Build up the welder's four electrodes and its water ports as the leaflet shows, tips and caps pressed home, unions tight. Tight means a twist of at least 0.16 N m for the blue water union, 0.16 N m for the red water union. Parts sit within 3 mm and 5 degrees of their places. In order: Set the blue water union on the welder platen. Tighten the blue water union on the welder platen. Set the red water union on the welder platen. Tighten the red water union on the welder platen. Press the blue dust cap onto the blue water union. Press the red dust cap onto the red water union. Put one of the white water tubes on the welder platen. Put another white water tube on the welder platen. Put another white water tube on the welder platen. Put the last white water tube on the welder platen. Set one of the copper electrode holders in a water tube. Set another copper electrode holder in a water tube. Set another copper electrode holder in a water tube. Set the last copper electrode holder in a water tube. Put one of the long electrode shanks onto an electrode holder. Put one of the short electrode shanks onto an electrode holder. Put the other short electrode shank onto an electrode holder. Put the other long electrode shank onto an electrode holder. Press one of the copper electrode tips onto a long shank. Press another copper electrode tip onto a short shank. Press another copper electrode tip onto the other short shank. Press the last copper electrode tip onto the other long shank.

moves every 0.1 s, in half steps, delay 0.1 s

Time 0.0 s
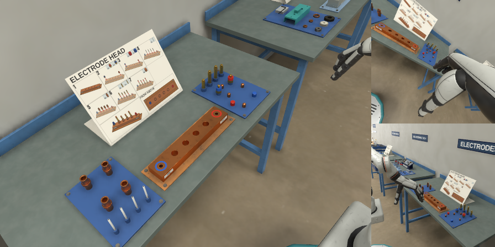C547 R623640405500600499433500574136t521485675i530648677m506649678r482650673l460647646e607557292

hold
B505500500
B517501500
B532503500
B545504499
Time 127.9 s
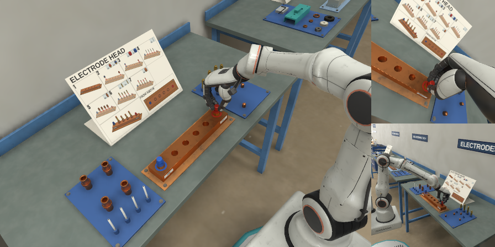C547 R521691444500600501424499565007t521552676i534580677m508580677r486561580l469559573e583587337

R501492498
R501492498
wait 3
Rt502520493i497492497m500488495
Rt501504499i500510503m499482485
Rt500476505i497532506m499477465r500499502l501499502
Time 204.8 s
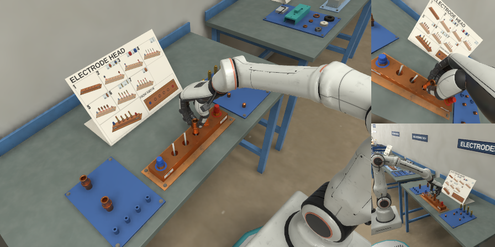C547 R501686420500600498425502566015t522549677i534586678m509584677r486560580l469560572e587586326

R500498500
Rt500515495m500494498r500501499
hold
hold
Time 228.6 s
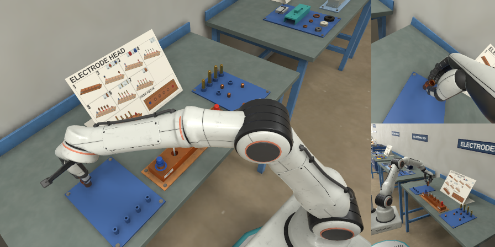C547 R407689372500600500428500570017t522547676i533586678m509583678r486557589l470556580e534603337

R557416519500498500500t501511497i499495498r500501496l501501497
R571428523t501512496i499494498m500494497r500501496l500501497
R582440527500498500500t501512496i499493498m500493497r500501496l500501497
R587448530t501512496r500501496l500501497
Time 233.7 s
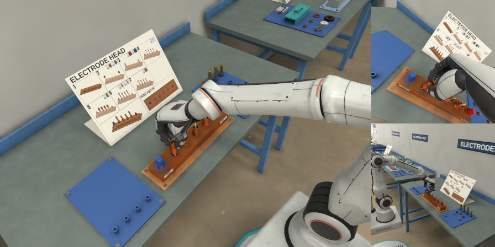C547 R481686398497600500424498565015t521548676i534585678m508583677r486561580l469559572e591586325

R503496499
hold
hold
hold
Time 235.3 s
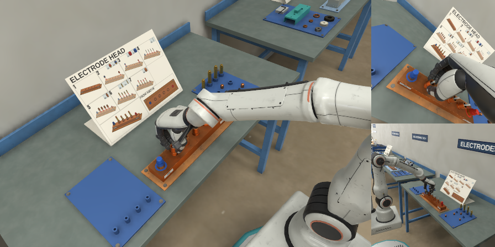C547 R481692398500600503424498565015t521548676i534585677m509583678r486561580l469559572e588586326

R502506501
hold
hold
hold
hold
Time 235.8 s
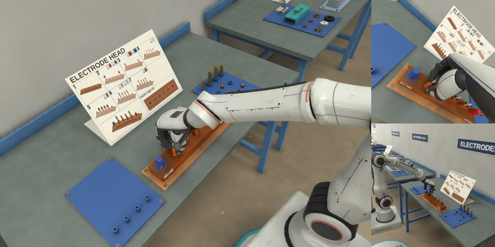C547 R481694398500600503424498565015t521548676i534585677m509583678r486561580l469559572e588586327

hold
R503500499500502500500t501506499i499496499m500497499
R503500499500504500500t500499500i500499500m500499500
Ri500501500m500501500
R500502500500502500500t500499500i500502500m500502500
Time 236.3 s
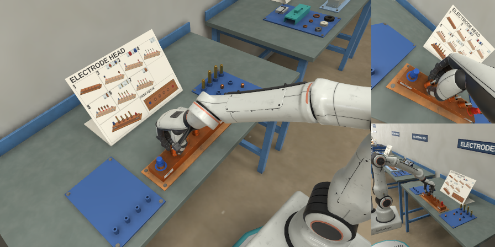C547 R481694398500600503425498566017t521546676i534586677m509583678r486561580l469559572e588586327

R500502500500504500500t500499500i500503500m500503500
R503496499t500497500i500503500m500503500
R503476499500502500500t500494500i500506500m500509500r500499502l500500503
R502454501t500495500i500504500m500507500r500497509l500498504
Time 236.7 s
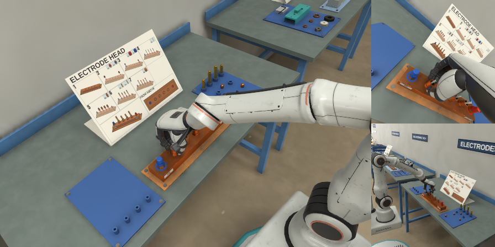C547 R481693398500600503427498568022t521544676i534589677m509587678r486561580l469559572e588586327

R502440501r500499507l501497509
R505436510r500499504
R519454542r500500503l500500505
R530472577l500500503
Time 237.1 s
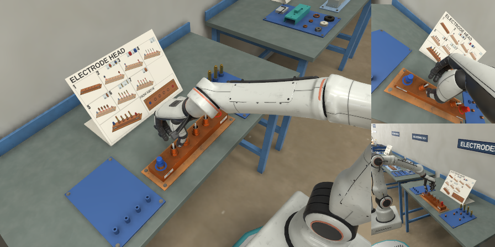C547 R482681400499600503427498568031t521540676i534592677m509593678r486559587l469556581e592587324

R538486599r500500503
R539490604498498499500r500500503l501500502
R541492605i500501501r500500503l501500502
R541494605l501499501
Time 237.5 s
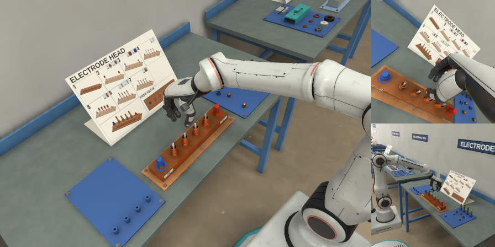C547 R489678421500600501426499567032t521540676i534592677m509593678r486558591l469556584e586586328

R541496601r500499502
R541498601
R540498602503500499500
R539498600
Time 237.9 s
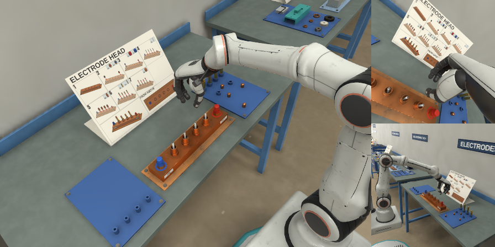C547 R497677443500600500426500567032t521540676i534593678m509593678r486557593l470555585e579587338

R541498601502498501500
R539498600
R539500600
R539500600501500498500
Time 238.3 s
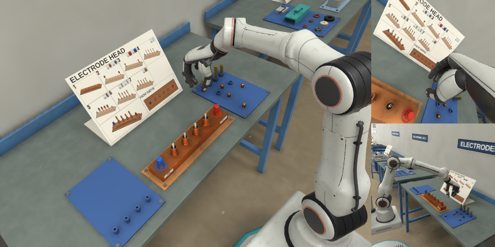C547 R505677465500600500425500566032t521540676i534593678m509593678r486557593l470555584e575590353

R539502600
R539502600
R537504596502500501500
R535506588
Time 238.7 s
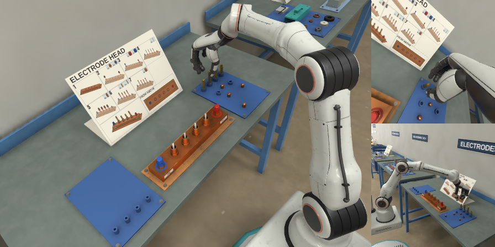C547 R514678487501600499424501566032t521540676i534593678m509593678r486557593l470555584e572598370

R526514561
R515520533
R504512512
hold
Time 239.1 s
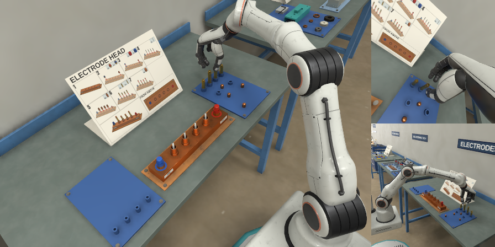C547 R518682499500600499424501565032t521540676i534593678m509593678r486557593l470555584e572606382

hold
hold
hold
R499498497
R498498496
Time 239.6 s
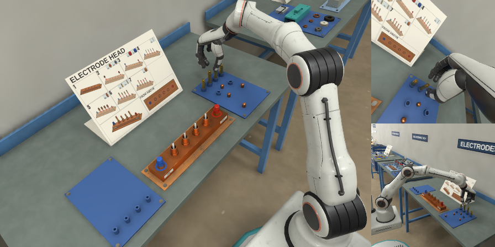C547 R518682500500600500425500566032t521540676i534593678m509593678r486557593l470555584e572606382

R499498494
hold
hold
hold
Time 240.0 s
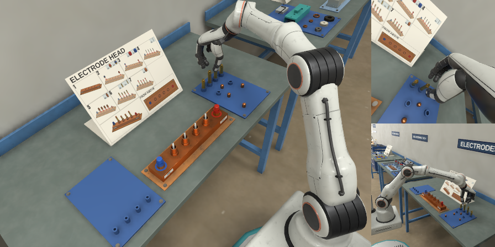C547 R518682499500600500425500566032t521540676i534593678m509593678r486557593l470555584e572605382

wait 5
R501516498t500501501i500496500m500497500
R501536498t500504501i500495500m500496500
R501548498t500504500
R501546498t501505499i500496499m500497499
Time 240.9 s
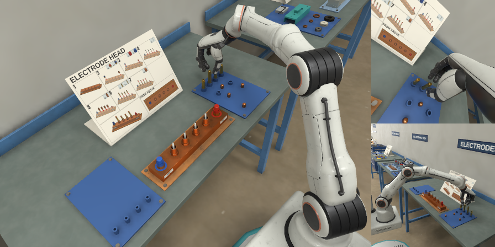C547 R518687499500600500425500566027t521542677i534590678m509590678r486557593l470555584e572606382

R501534498t500502500i500499500m500499500
R501522498
Ri500501500
hold
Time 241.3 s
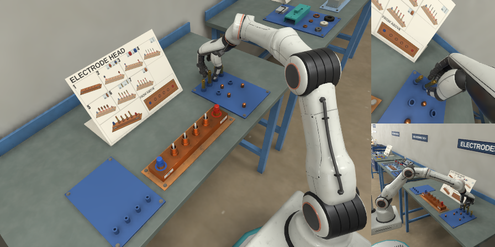C547 R518694499500600500425500566022t521545677i534588678m509588678r486557593l470555584e572607383

hold
R499498497
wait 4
R501498498
R503498499
hold
hold
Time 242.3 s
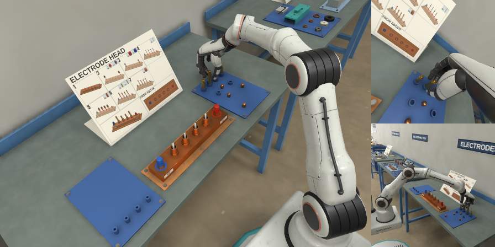C547 R518694499500600500425500566023t521544677i534588678m509589678r486557593l470555584e572607383

hold
Rt500507500i500495500m500495500
R501498498
Rt500507500i500495500m500494500
Rt500506500i500495500m500494500
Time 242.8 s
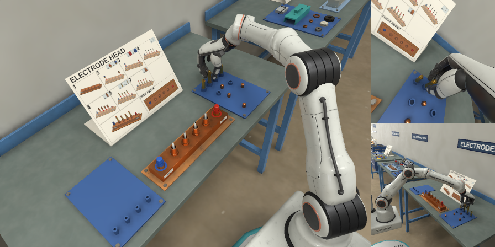C547 R518694499500600500425500566013t521550677i534584678m509584678r486557593l470555584e572607384

Rt500506500i500495500m500494500
Rt500501500i500495500m500494500
R501498498t500505498i499499499m500499499
Rt501510496i499498498m500498497r500500497l500501497
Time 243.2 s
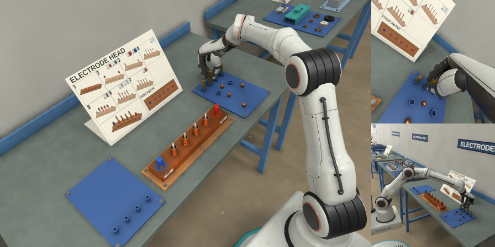C547 R518694499500600500425500566007t521552678i534580679m509579679r486557593l470555584e572607384

Rt501513495i499497498m500497497r500500496l501501496
Rt501511497r500500496
R501486498i499494498m500495498r500500496l501501496
R501470498r500500496
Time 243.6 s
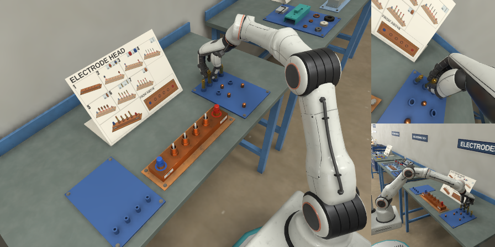C547 R518694499500600500425500566005t522555676i534582678m509580678r486557589l470556581e572607384

R500450496i498493498r500500496l501501497
R498438492t501510497r500501496l500501497
R492426479t501511496m500495498r500501496l500501497
R484420457r499501496l500501497
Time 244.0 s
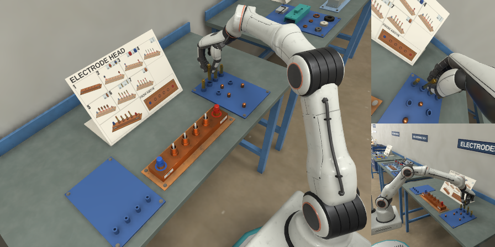C547 R518683498500600500425500566005t522555677i534582678m509580678r486558584l470557576e572605382

R478422437r499501497l500501497
R473432422r499501497
R468446414
R465456408r500502499l500501499
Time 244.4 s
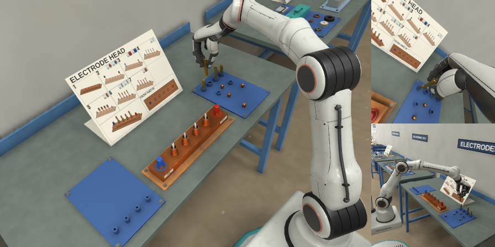C547 R513668485500600501425499566005t522555676i534582678m509580678r486559580l469559573e573598370

R466462403
R467470405
R466474403
R465478401
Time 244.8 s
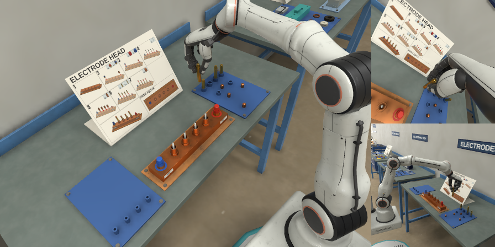C547 R505661464500600501425499566005t522555676i534582678m509580678r486560580l469560572e575590353

R463482400
R463486400
R463488400
R465490401
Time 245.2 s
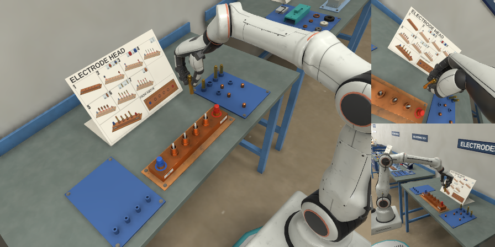C547 R497658443500600501425499566005t522555676i534582678m509580678r486560580l469560572e580587338

R463494400
R463498400
R463500400497498501500
R465504401
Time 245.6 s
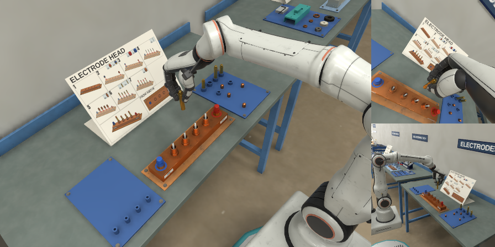C547 R489657421500600501425499566005t522555676i534582678m509580678r486560580l469560572e587586327

R466510406
R468518412
R473524429
R486530458
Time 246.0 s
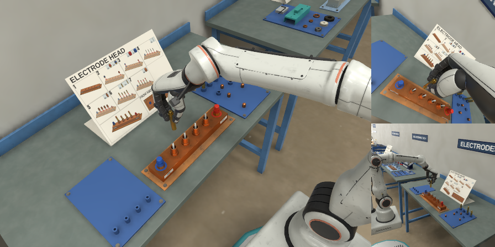C547 R482660401500600501425499566005t522555676i534582678m509580678r486560580l469560572e594587322

R495526485
R499512497
R502500501497500501500
hold
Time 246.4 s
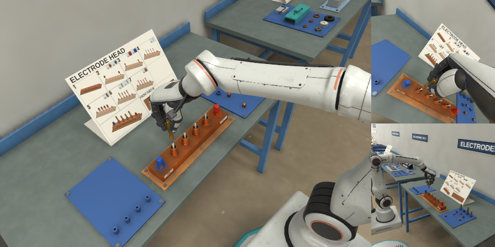C547 R481664397500600501424500565005t522555676i534582678m509580678r486560580l469560572e594587322

Rt500510497r499501499
hold
hold
R502500501
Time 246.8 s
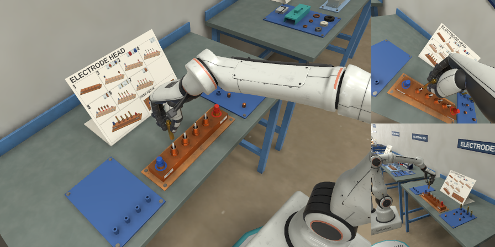C547 R481664397500600500424500565005t521555676i534582678m509580678r485561579l469560572e594587322

hold
hold
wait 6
R506510501501500506500
R509522501503500511500
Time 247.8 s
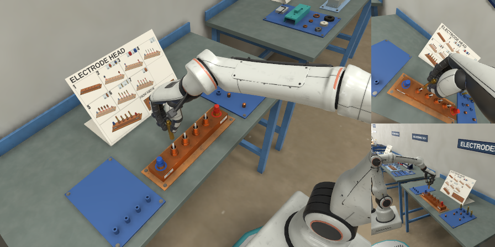C547 R481665398500600500424500565005t521555676i534582678m509580678r485561579l469560572e594587322

R507528500
R504524500
R502522501
R502518501
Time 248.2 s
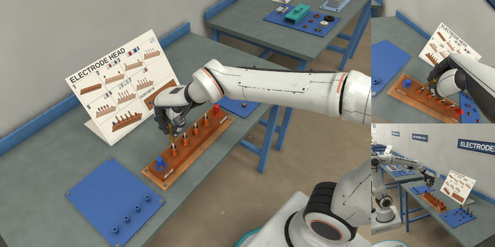C547 R481670398495600501424496565005t521554676i534582678m509580678r485561579l469560572e596587321

R503518499
R503516499
R503514499
R502510501502500501500
